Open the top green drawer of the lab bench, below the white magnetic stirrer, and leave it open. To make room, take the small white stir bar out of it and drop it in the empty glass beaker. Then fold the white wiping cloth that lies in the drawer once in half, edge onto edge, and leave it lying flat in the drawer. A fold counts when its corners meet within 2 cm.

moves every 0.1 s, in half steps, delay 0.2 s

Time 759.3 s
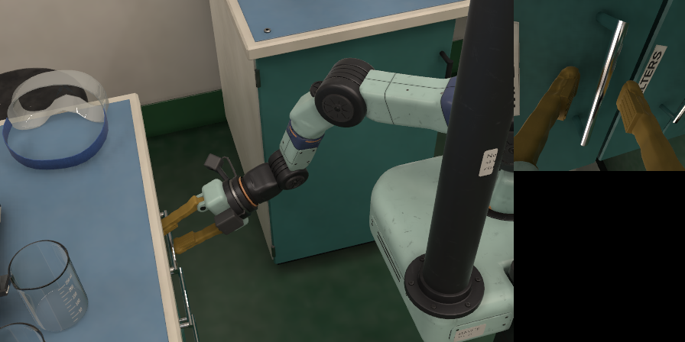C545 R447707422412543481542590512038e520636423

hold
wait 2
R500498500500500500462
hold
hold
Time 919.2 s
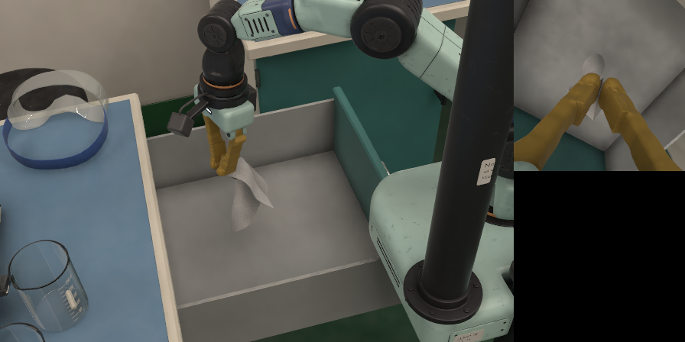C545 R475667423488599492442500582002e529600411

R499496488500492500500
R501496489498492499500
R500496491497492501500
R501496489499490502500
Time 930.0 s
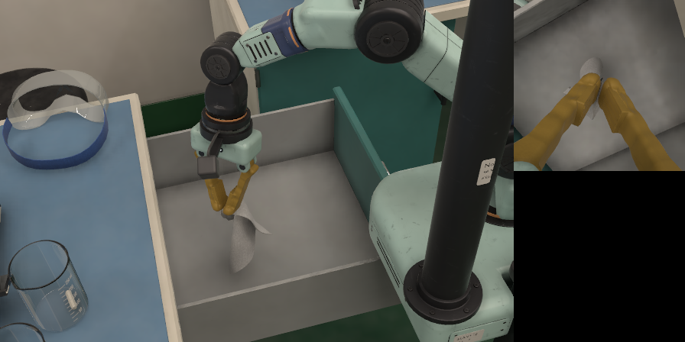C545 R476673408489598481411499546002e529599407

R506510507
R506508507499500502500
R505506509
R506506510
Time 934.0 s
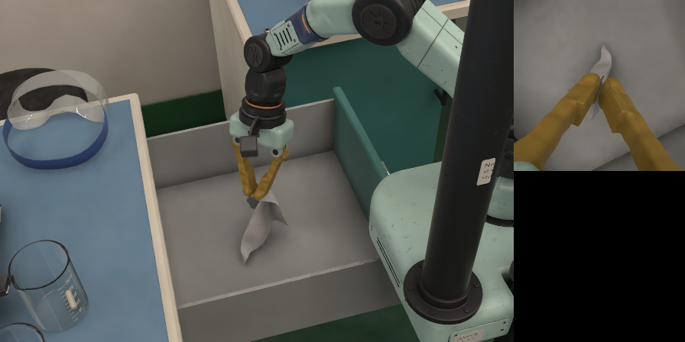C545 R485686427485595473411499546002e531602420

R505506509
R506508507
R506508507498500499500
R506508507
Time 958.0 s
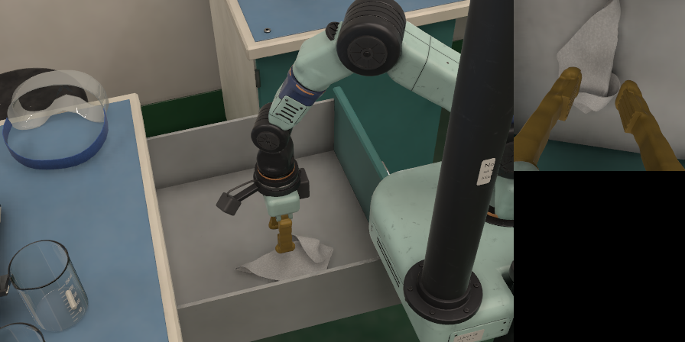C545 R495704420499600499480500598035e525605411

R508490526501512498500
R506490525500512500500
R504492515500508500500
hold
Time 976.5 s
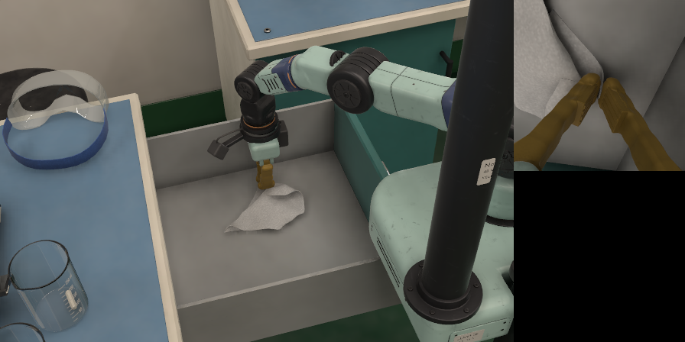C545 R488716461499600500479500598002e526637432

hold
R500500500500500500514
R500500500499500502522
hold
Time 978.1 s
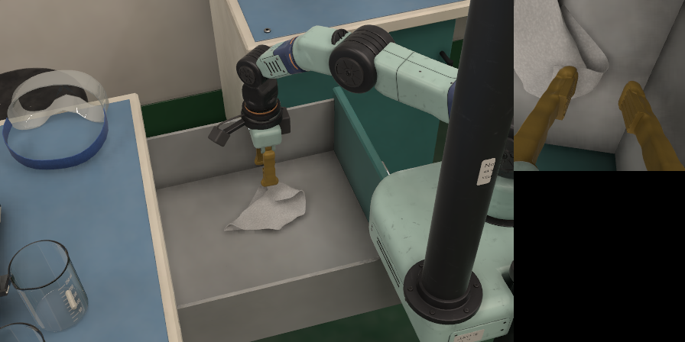C545 R490708461498600499478500597042e526629432

R524464491500498500512
R525464490
R527464491498498499512
R527464491
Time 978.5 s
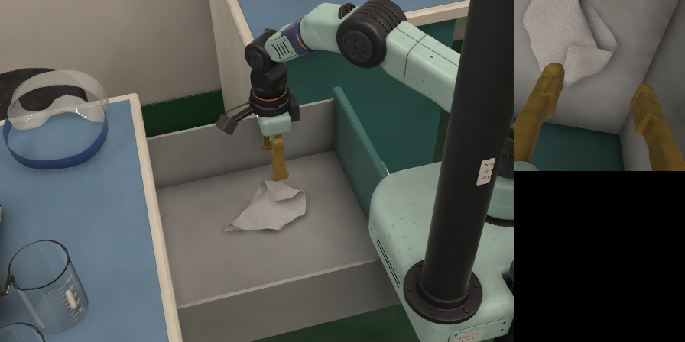C545 R494700460498600500477500597065e529618431

R528466491499498497512
R528466491
R526466492500498500512
R526466492
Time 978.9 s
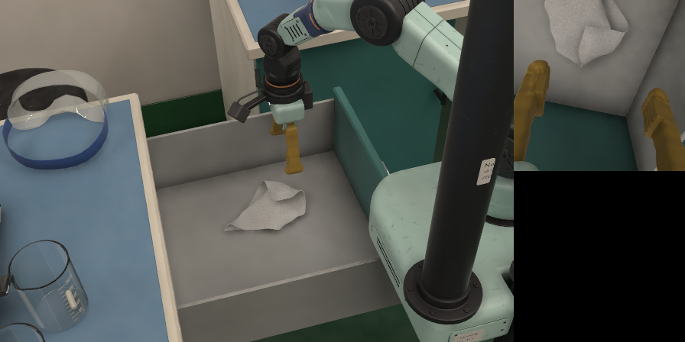C545 R500692458499600499476500597088e533609429

R524468491
R516478494
hold
hold
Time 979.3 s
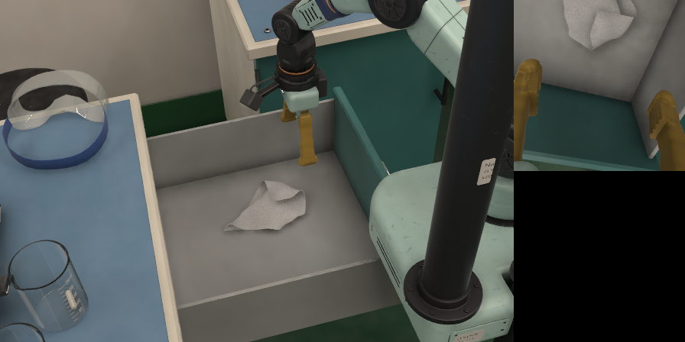C545 R505686456498600500475500597100e537601427

hold
R494508495501508498490
R490514489503518499480
R486516487504524500500
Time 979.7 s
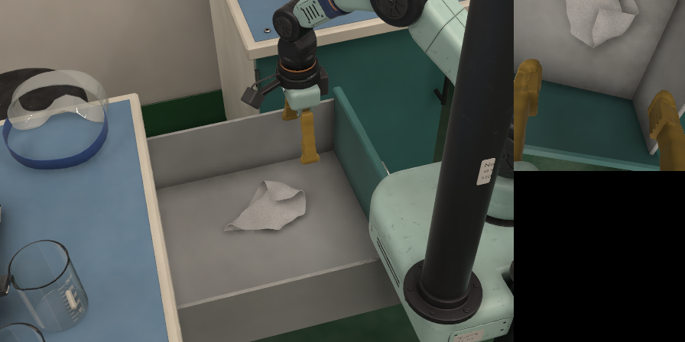C545 R505685456499600499476500597100e538600426

R486516487504524500470
R485518489503524499500
R485520489503524499490
R485520490504524500500
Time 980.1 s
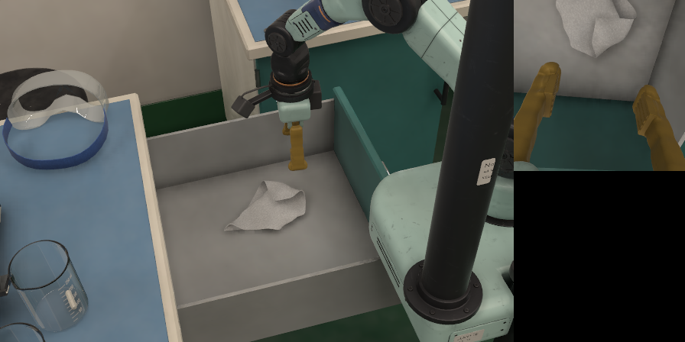C545 R502689453500600502492498600070e535602425

R485520489504524502490
R484520488502524501500
R484520488503524499489
R484520488504524500500
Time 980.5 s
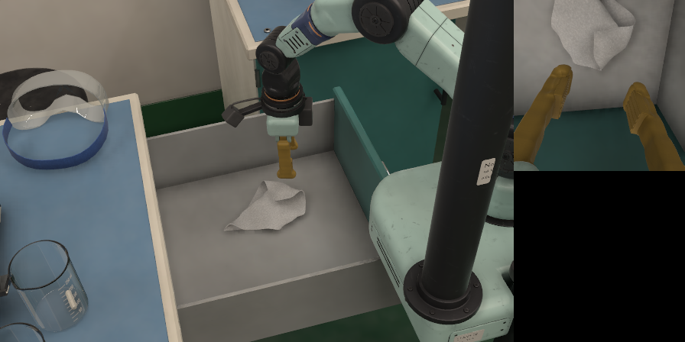C545 R499693451500600505510495599051e532604424

R484518488504522500490
R485520489502520501500
R488524488502518501491
R490528489502514501500
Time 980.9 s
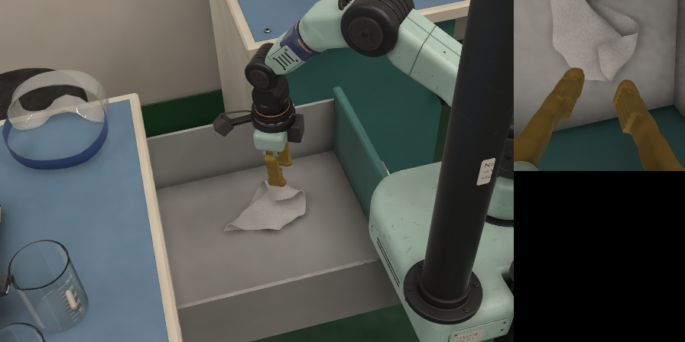C545 R495697448502600507526492596030e529608423

R488528492502508501491
R488532492500504500500
R488536492500502500494
R487536494
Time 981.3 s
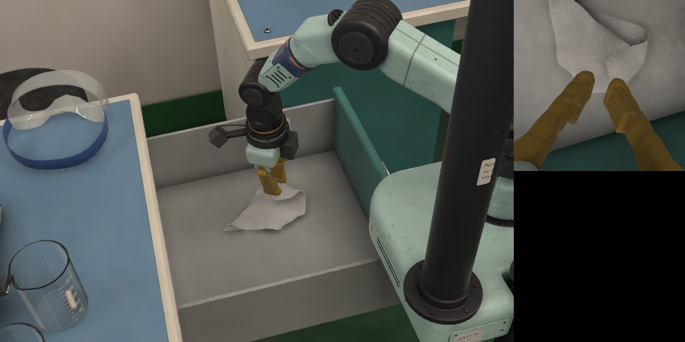C545 R493703446503600508535491593012e526612422

R489532495
R493520497
hold
hold
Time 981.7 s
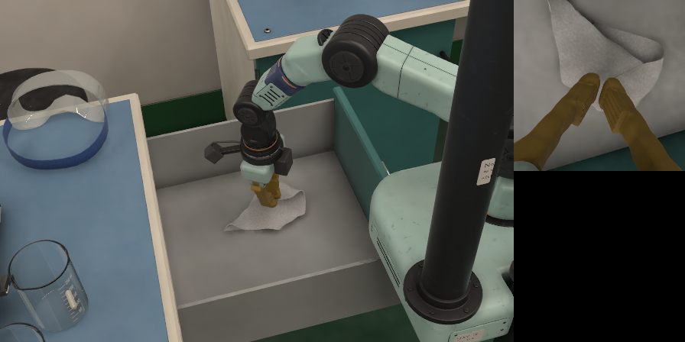C545 R491710445503600508535491593003e523618422

hold
R500502500
R498506499499498502500
R498510499
R502512501
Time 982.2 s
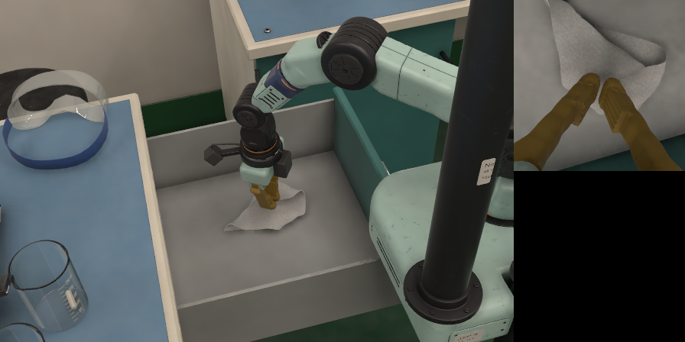C545 R490711445503600508535491593003e522619422

R502512501
R502512501
R500512500
R500510500
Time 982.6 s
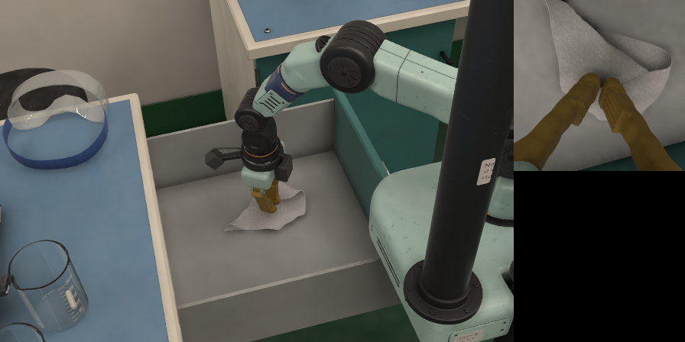C545 R491714445502600508535492593003e522621422

R500510500
R500510500
R502508501
R501506503
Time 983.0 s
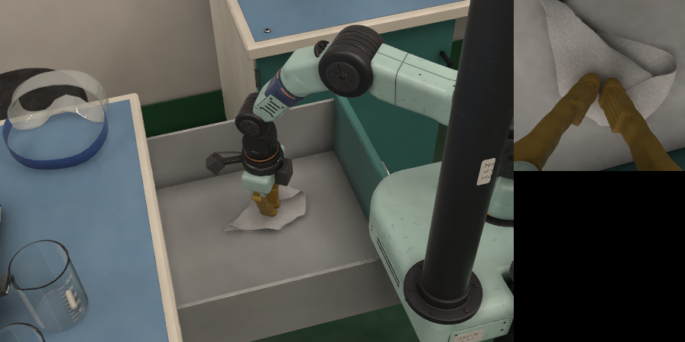C545 R490716445502600508535492593003e522623423

R501506503
R499506502
R500504500
R501504498
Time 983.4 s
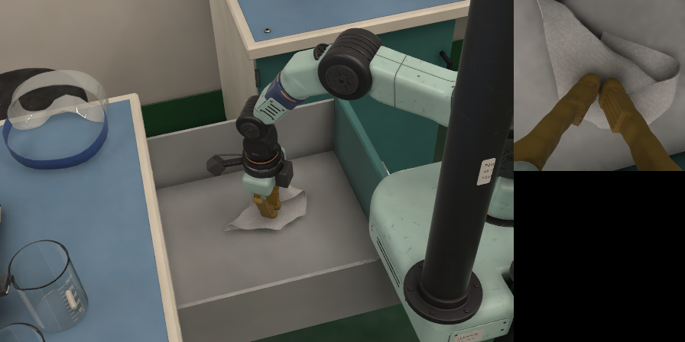C545 R491717445502600508535492593003e521624423

hold
R501504498
hold
R500504500
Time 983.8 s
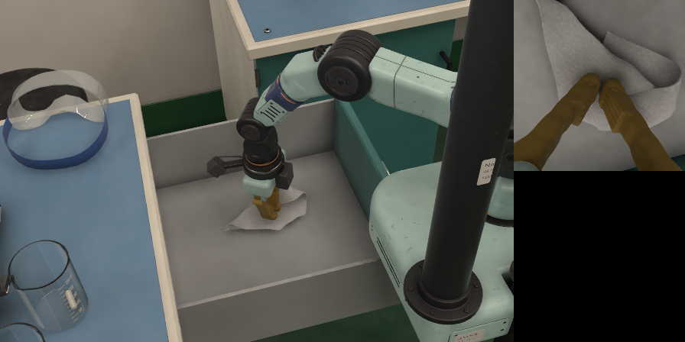C545 R491718445502600508535492593003e521625423

R500500500
hold
hold
hold
hold
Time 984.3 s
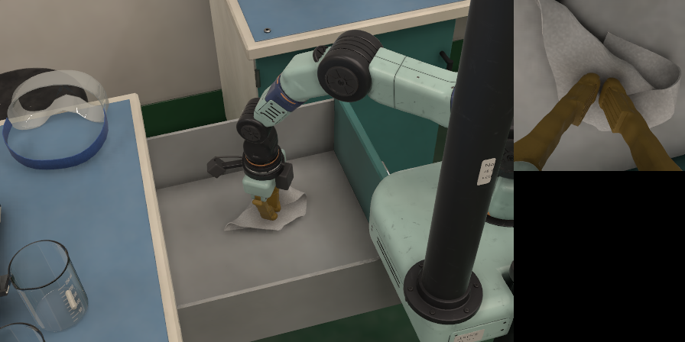C545 R491718445502600508535492593003e521625423

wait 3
R502502501
hold
R502502501500502500508
R503502504
R504500506500500500514
R503500508
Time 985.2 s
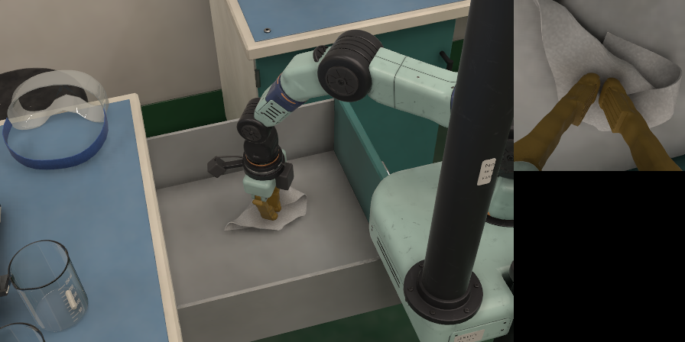C545 R491718445502600508535492593003e521625423

R503502508500500500516
R503504508
R504504506501500498508
R505502509
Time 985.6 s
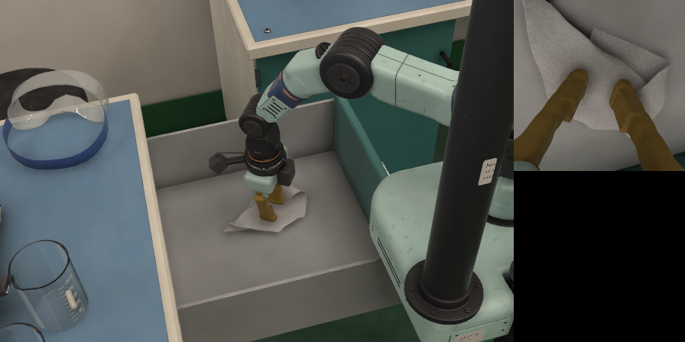C545 R491718446501600508535492593024e522624424

R505504509500500500507
R505502509
R503502508501500498508
R503502508
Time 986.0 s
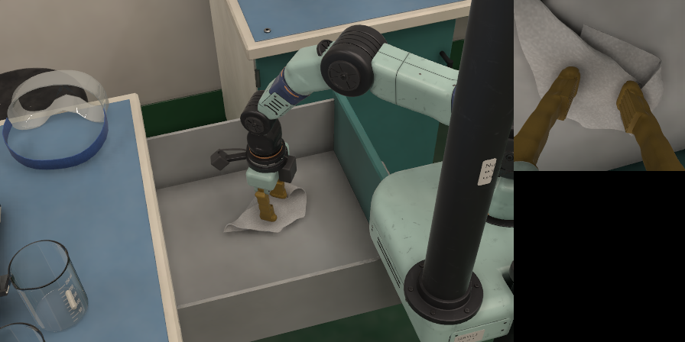C545 R492717448501600508535492593038e522624425

R504502506501500498507
R505502509
R505502509500500500507
R503502508
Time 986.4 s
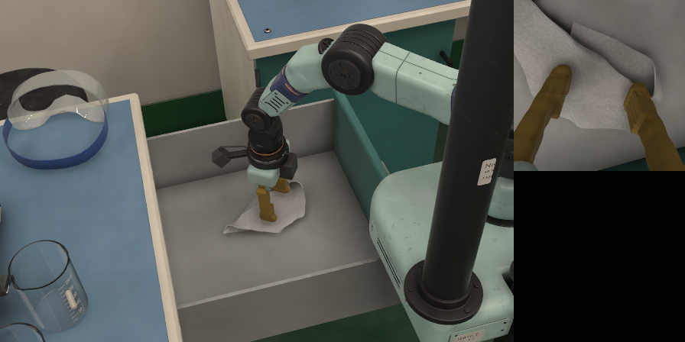C545 R493717449502600508535492593052e523624425

R503502508500500500507
R505502509
R505502509503500499507
R503502508
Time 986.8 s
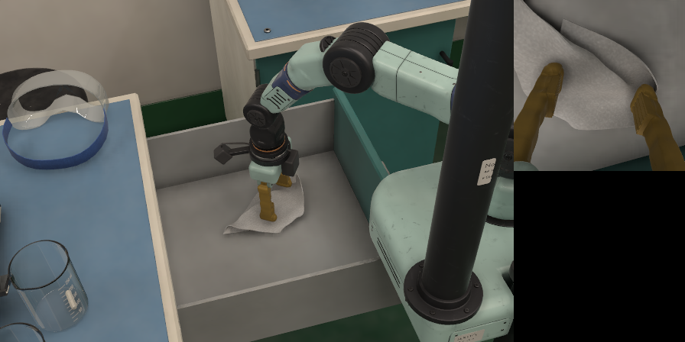C545 R493717451502600507535493593066e523624426

R503502508500500500507
R503502508
R503502508500500500508
R505500509
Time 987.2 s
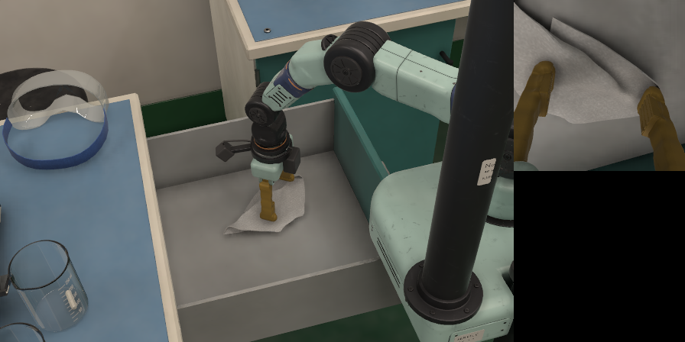C545 R494717453501600508535492593080e524624427

R505500509501500498507
R503502508
R503502508500500500506
R504502506
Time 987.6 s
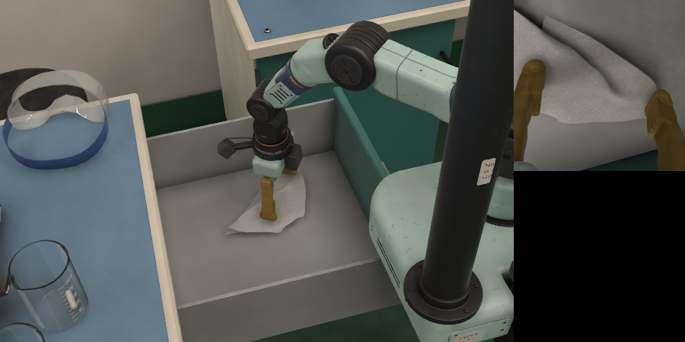C545 R495717455502600508535492593095e524625428

R502502505
hold
hold
hold
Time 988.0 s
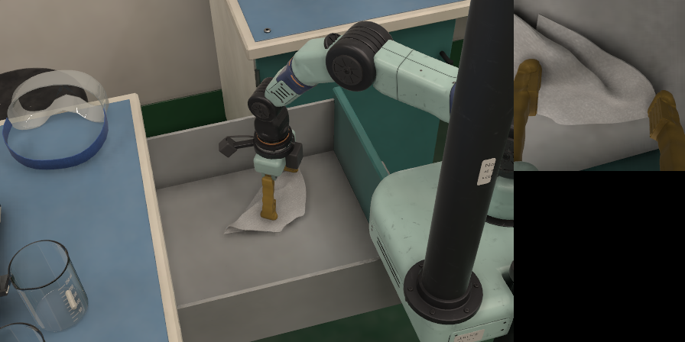C545 R495717456502600507535493593100e525625429

R505480503500496500500
R510458502500492500500
R510448502500486500500
R510450502498482499500
R513454502496478498500
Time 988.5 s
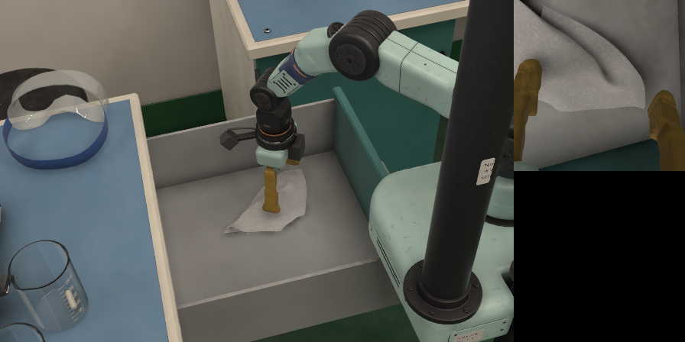C545 R496712456501600507531493595100e526621429

R516456499496476498500
R517458497496474498500
R517458497496474500500
R517458497496472500500
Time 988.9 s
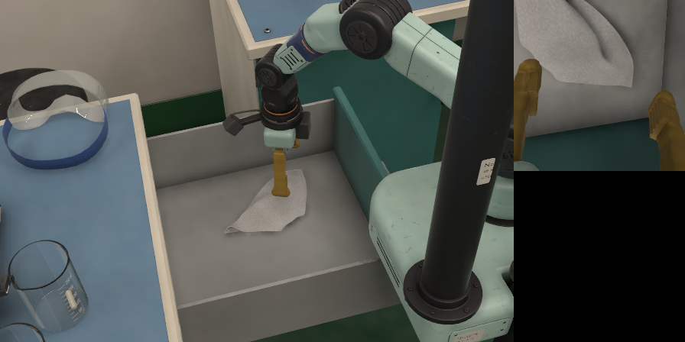C545 R499702456500600506515494599100e529613428

R515458496496472498500
R514458498496472498500
R514460498496474500500
R514460498496474500500
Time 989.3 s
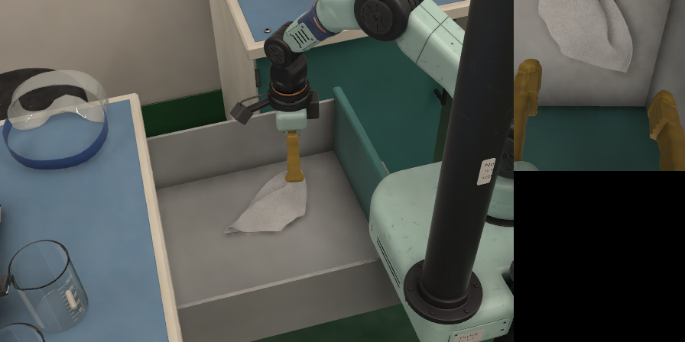C545 R502693456500600503495497600100e533606427

R513460500496474498500
R508474502498484499500
R502492501500494500500
R500500500
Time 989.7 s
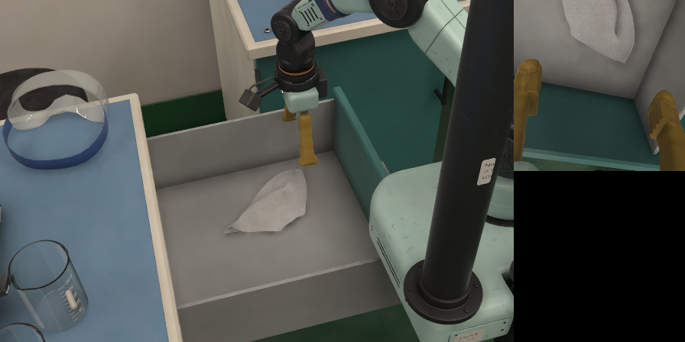C545 R505685456499600501476499597100e537600426

hold
hold
R492512498500492500494
R485524495498482499488
R481528493498478499500
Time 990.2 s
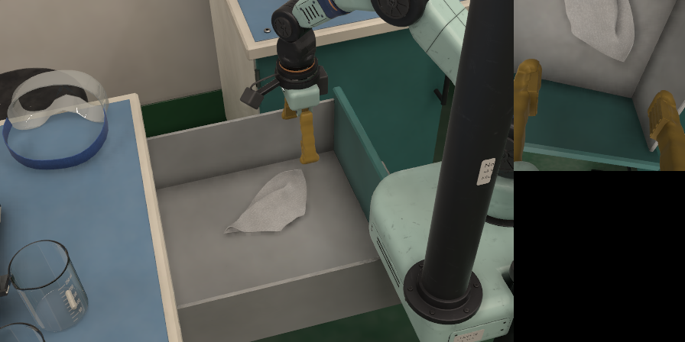C545 R505684456499600501475499597100e538600426

R482526491498478499482
R484526492500478500500
R484526492499478502490
R483528494499478502500
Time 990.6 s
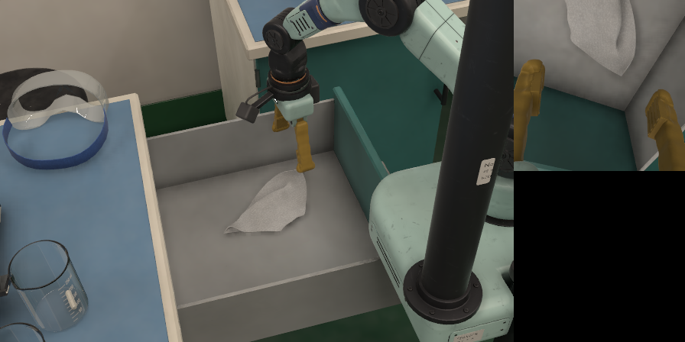C545 R501690454500600499462501592086e534604427

R482528496497478501494
R483526494498478499500
R482524491500480500493
R482524491500480500500
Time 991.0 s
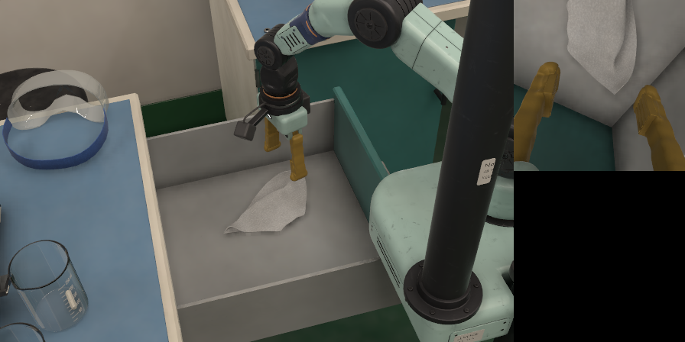C545 R497695453500600498447502585070e531609427

R484526492499480502494
R487528494499482502500
R489532495499484502500
R491534496500488500500
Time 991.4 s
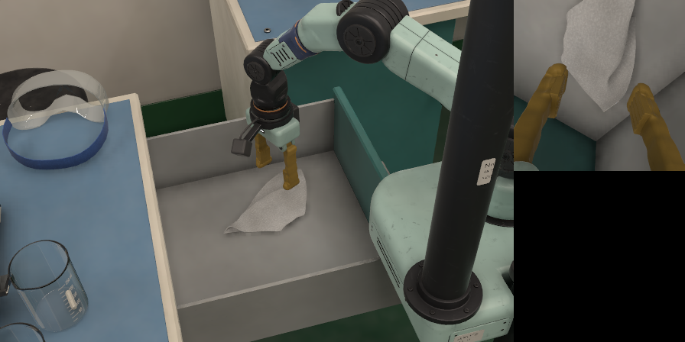C545 R494701451501600498435502576057e528614427

R490536498500492500500
R494540499500496500500
R498540499
R500526500
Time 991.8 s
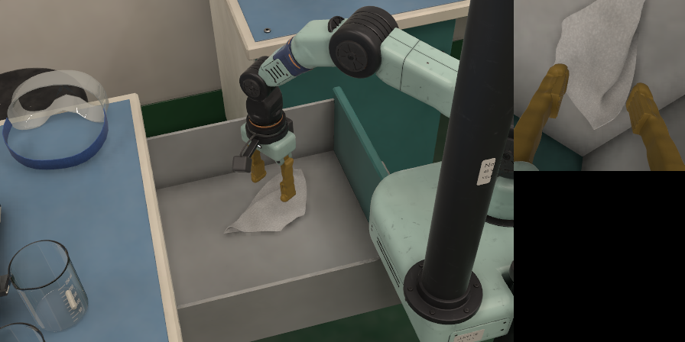C545 R492708450501600498428503570057e525620428

hold
hold
hold
R500502500500498500500
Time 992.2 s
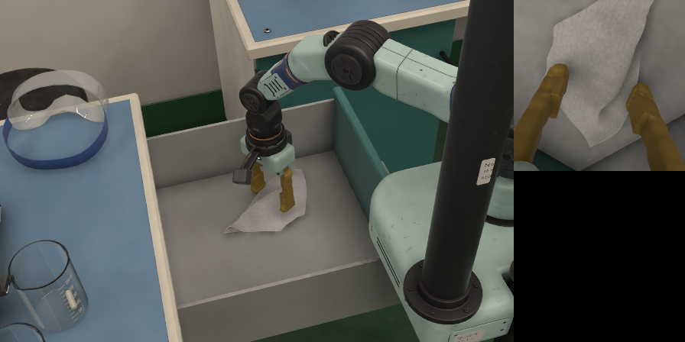C545 R491714450501600497428503569057e524624428

R499506502
R499510502
R499512502499500502500
R499512502
R499508502
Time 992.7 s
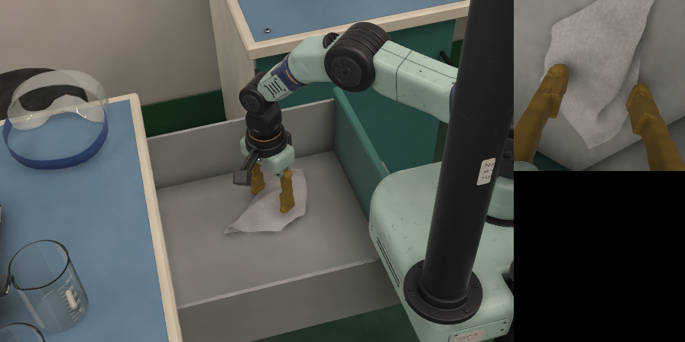C545 R491715450501600497427503569057e524626428

R500504500
R500504500
R500504500
R502504501
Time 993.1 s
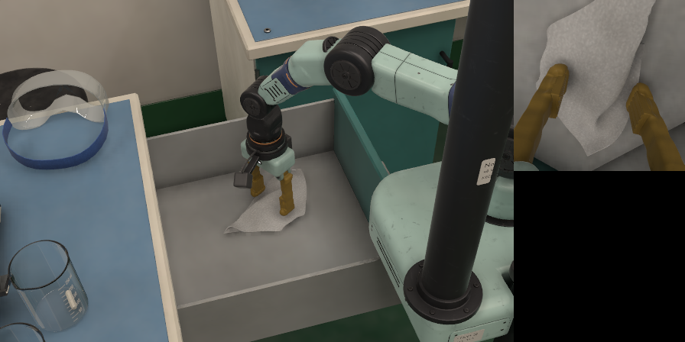C545 R491717451501600497427503569057e524627429

R502504501
R501504498
R499504497
R498504499
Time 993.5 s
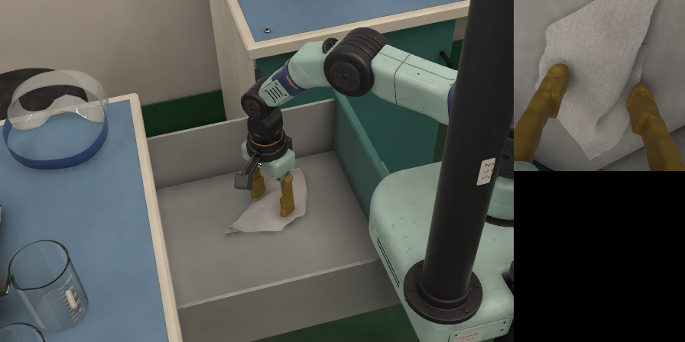C545 R491718451501600497427502569057e524628429

R500506500
R500500500
hold
hold
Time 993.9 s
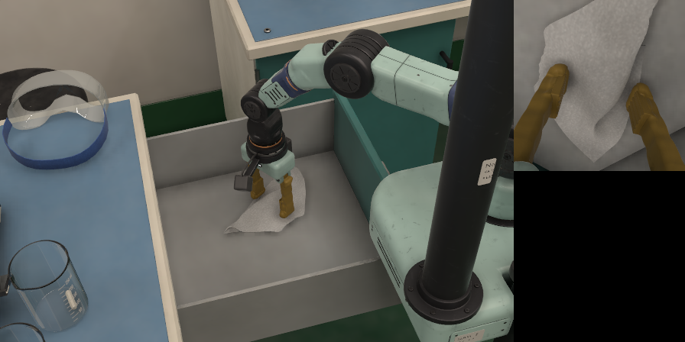C545 R491718450500600497427502569057e524628429

hold
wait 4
R501502498
hold
hold
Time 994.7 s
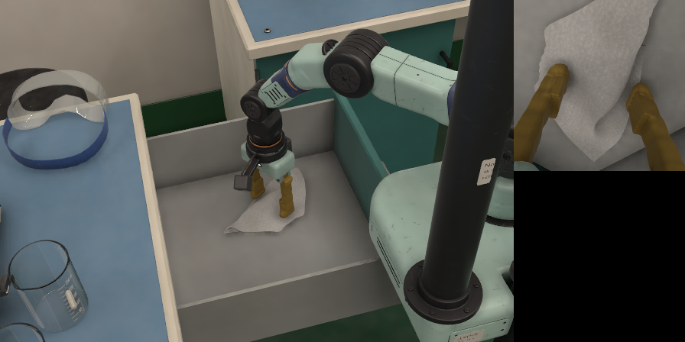C545 R491718450501600497427502569057e524628429

R502504501
hold
R500502500
R500502500
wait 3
